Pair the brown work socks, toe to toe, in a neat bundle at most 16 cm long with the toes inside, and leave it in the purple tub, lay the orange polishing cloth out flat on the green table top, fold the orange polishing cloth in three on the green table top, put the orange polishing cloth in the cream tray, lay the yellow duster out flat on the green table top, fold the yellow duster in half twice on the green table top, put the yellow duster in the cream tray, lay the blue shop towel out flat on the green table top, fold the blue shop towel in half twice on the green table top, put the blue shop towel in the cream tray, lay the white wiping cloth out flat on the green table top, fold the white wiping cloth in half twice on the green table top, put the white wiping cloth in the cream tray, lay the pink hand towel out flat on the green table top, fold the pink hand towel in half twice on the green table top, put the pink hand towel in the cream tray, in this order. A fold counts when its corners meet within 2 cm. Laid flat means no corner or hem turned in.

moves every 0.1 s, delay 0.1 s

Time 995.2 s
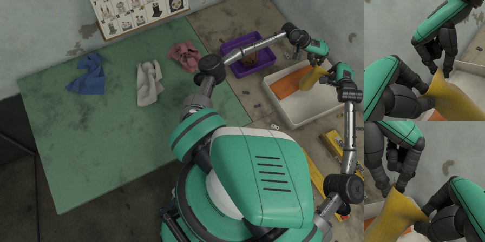C567 R660754412499590544543461581000t514535625i517550625m507545563r490542556l478541551e635731288 L647750422532594491406533511000t516462625i519447626m506455563r490457556l478458551e533730400

R514501496499511492500 L519505506497499494500
R514501495500510492500 L519506506497499494500
R515501495500510492500 L519506505497499494500
R515501496500511493500 L519506505497499493500
R514500497500511493500 L519505505497499493500
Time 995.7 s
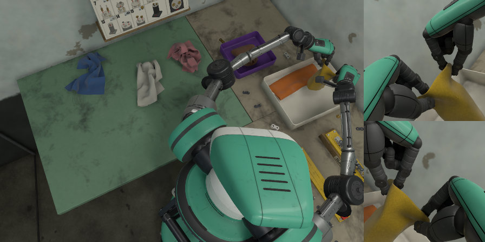C567 R668755410519589542551455573000t514535625i517550625m507545562r490543556l478541551e635731288 L657753425542590487410543508000t516462625i519447626m506455563r490457556l478458551e543732396

R514501497499511492500 L519505506497499494500
R513501497499510492500 L518504506497499494500
R508501497500507495500 L512503504
R504500498
L501499500
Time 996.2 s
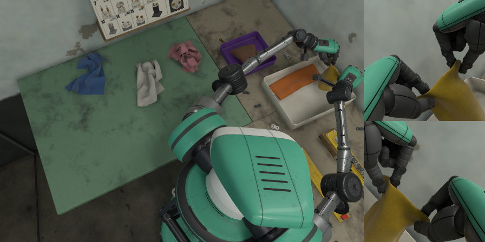C567 R674755408533587538557450565000t514535625i517550625m507545562r490543556l478541551e634732289 L664755427549586483414550505000t515462625i519447626m506455563r490457556l478458551e552731391

R499499500
hold
hold
hold
hold
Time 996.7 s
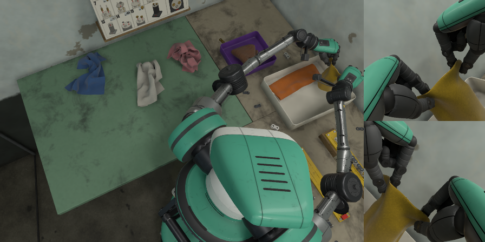C567 R673755408533586538556450566000t514535625i517550625m507545562r490543556l478541551e634732289 L664755427549586484414550505000t515462625i519447626m506455563r490457556l478458551e552731391

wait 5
R502506500e500498500 L501506501
R504512501 L503512502500500499500
R505515501 L504515502
R503515502501500499500 L504515501500500499500
R502514501 L503513501
R500513501 L501512500500500499500
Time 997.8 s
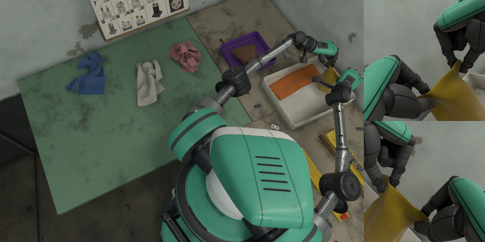C567 R675761409534586538556449565000t514535625i517550625m507545562r490543556l478541551e632734290 L666761428550585484414551505000t515462625i519447626m506455563r490457556l478458551e556731388

R500511499 L500511500
R500511499501500499500 L499512499
R499511499 L498511499500500499500
R498511498 L497510499
R496508498501500500500 L496509499500500499500
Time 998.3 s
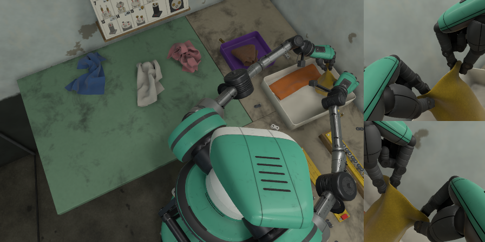C567 R675767409534585539556448565000t514535625i517550625m507545562r490543556l478541551e631737290 L666767427551584484415553505000t515462625i519447626m506455563r490457556l478458551e556734387

R496507497501500499500 L495506498500500499500
R495505497 L494504497
R493502496 L493502497e483510508
R490501495 L491501496
R489501494 L489501495
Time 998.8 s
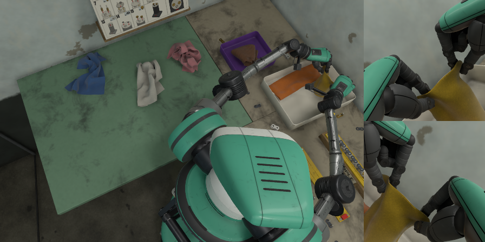C567 R672770408535585540555447564000t514535625i517550625m507545562r490543556l478541551e632740287 L663770426552584484415553505000t515462625i519447626m506455563r490457556l478458551e550739390

R488501493 L488501494
R487501493e505503492 L486501493
R486502493 L485502492
R485503493499500501500 L485503492
R483504493 L484504491500500501500
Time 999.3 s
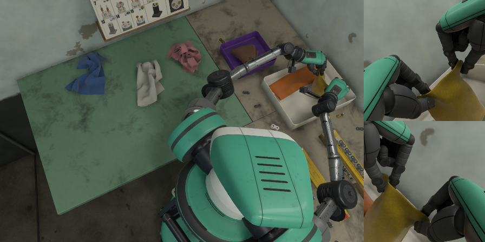C567 R666771404535585540555447564000t514535625i517550625m507545562r490543556l478541551e634742283 L657771423552584484415553505000t515462625i519447626m506455563r490457556l478458551e538744393

R483505491 L483504491
R483505491 L482505491
R483506491499500501500 L483506491499500501500
R484507492498500502500 L484508492499501502500
R485508493498500502500 L485508493500501503500
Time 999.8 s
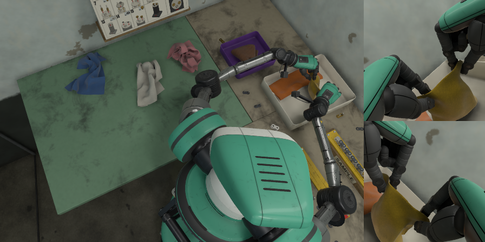C567 R658774400534586539556448565000t514535625i517550625m507545562r490543556l478541551e634746279 L648773418551585484415552504000t515462625i519447626m506455563r490457556l478458551e527747395

R485510494497500502500 L486509493500500503500
R486511494497500502500e500502498 L486510493500500503500
R486512494497500502500 L487512493500500503500e486498503
R488511494498500502500 L488512494500500503500
R492508496 L493508496
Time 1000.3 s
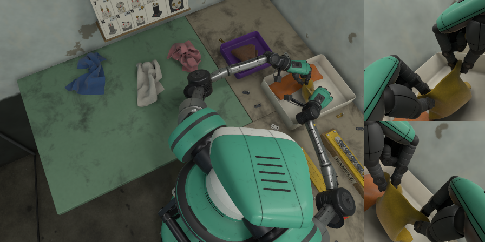C567 R650779397531588535558453567000t514535625i517550625m507545562r490543556l478541551e634748278 L641779415546587484412547504000t515462625i519447626m506455563r490457556l478458551e519747396

hold
L500499500500501501500
hold
hold
hold
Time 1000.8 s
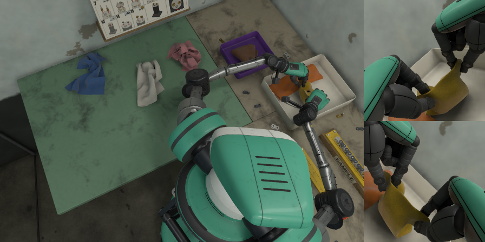C567 R649781396530589535558454567000t514535625i517550625m507545562r490543556l478541551e634749278 L640780414544588484411546505000t515462625i519447626m506455563r490457556l478458551e519747396

hold
R497504498499500501500 L497504499500500501500
R494508498498500502500 L493508498
R492510497498499502500 L492510497500500502500
R493509498498500502500 L492509498500500502500
R493510497 L493510498500500503500
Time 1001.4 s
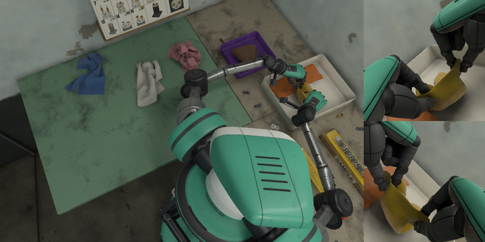C567 R646784395528590532559457569000t514535625i517550625m507545562r490543556l478541551e633750278 L637784414542589484410544505000t515462625i519447626m506455563r490457556l478458551e517748396

R494510498498500502500 L493510499500500503500
R494509497 L495509499500500503500
R495508498498500502500 L495508499
R496508498498500501500 L495508498500500502500
R496508499498500501500 L495508498501500502500
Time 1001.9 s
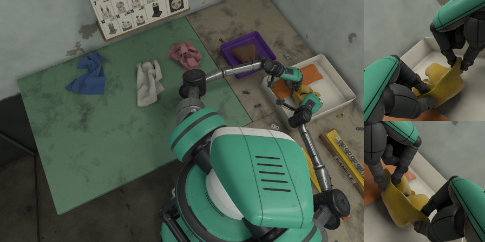C567 R644789394525592529560461570000t514535625i517550625m507545562r490543556l478541551e632752278 L634789413539591484408540505000t515462625i519447626m506455563r490457556l478458551e515748396

R496508498499500501500 L495508499501500502500
R497508498499500502500 L496508500500500502500
R497507498 L496507500500500502500
R497507499498500501500 L496507499500500502500
R497507499498500501500 L496507499500500502500
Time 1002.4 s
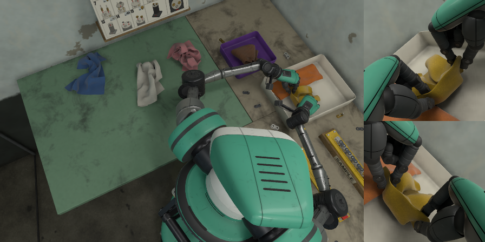C567 R642793393523593527561464571000t514535625i517550625m507545562r490543556l478541551e631753278 L632793412535592485407536505000t515462625i519447626m506455563r490457556l478458551e514749396

R498506499 L497506499500500502500
R499504499499500501500 L499504500
hold
hold
hold
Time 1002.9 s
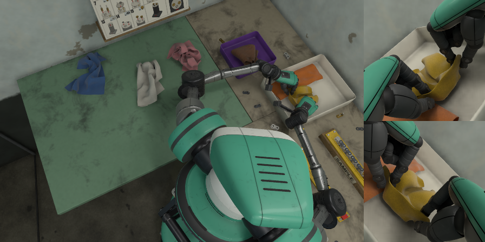C567 R641795393522594526562466571000t514535625i517550625m507545562r490543556l478541551e630754278 L631795412534593485406535505000t515462625i519447626m506455563r490457556l478458551e514749396

R501493501501500499500e503495500 L502492501500499502500
R503486502502501498500 L504485502500498503500
R505480503503502498500 L506479504500497503500
R505480503503502498500 L505480504500496503500
R506477504503501498500 L506477505500496503500
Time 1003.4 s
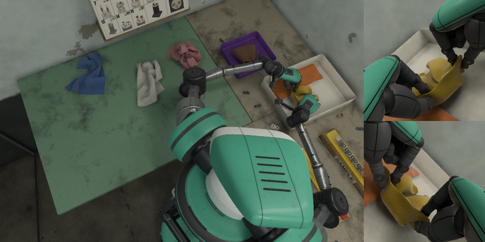C567 R643789394525593528562462569000t514535625i517550625m507545562r490543556l478541551e631751279 L633788414530594486405531501000t515462625i519447626m506455563r490457556l478458551e516745398

R506476505502501498500 L507476505500496503500
R508474506503502499500 L509473507500495503500
R509472506504504500500 L509471508500493504500
R511469507505504501500e504488506 L510468510500492504500e511482506
R511467508505504501500 L510466510500492503500
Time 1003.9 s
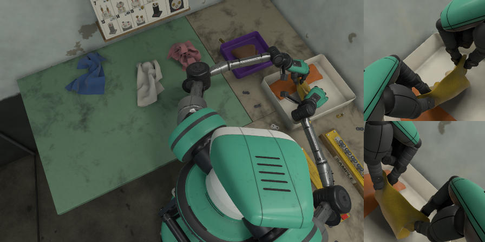C567 R647775397528590533565458563000t514535625i517550625m507545562r490543556l478541551e632747281 L637775417526596488404525491000t515462625i519447626m506455563r490457556l478458551e521739400

R510467508505503501500 L509467510500492503500
R508469507505503501500 L508468509500492503500
R507472505504503501500 L506471507500493503500
R505474504503502501500 L505473506500494502500
R504475503503502500500 L503476505500495502500
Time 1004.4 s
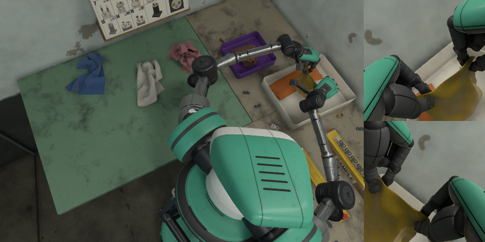C567 R651760401527589538569455557000t514535625i517551625m507545562r490543556l478541551e633742285 L641760422523597491404520479000t515462625i519447626m506455563r490457556l478458551e526732401

R503476503503501500500e503489504 L503476505500495502500
R502478502502501500500 L502478503500495502500
R502480502502501501500 L501480502500496501500
R501487501 L500487501500497501500
hold
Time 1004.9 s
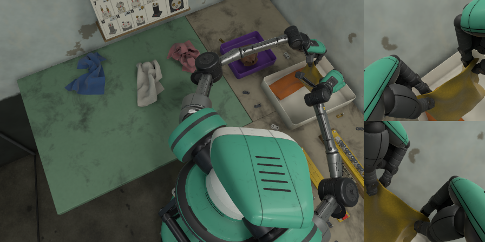C567 R652750403527587540570453554000t514535625i517551625m507545562r490543556l478541551e634738287 L642750423521598492406518472000t515462625i519447626m506455563r490457556l478458551e529727402

hold
hold
hold
L500499500
hold
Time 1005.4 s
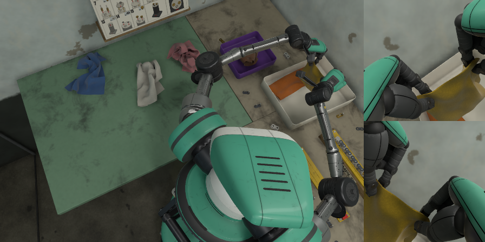C567 R652750403527587540570453554000t514535625i517551625m507545562r490543556l478541551e634738287 L642750423520598492406517471000t515462625i519447626m506455563r490457556l478458551e529727402

hold
hold
hold
hold
R497496498506500503500 L497490499506500502500
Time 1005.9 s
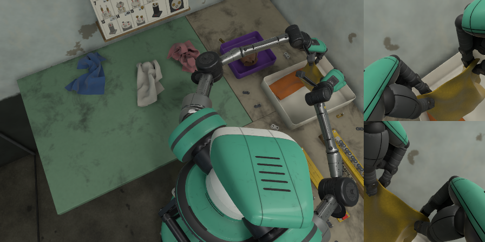C567 R652750403527587540570453554000t514535625i517551625m507545562r490543556l478541551e634738287 L642749423520598492406517471000t515462625i519447626m506455563r490457556l478458551e529727402

R495492498512500506500 L495480498512500506500
R493491498516500507500 L493474497516500508500
R493491499516500507500 L494476496516500508500
R492493500516500508500 L494478497516500508500e504482501
R492493502516500508500e498512492 L494478499516500508500
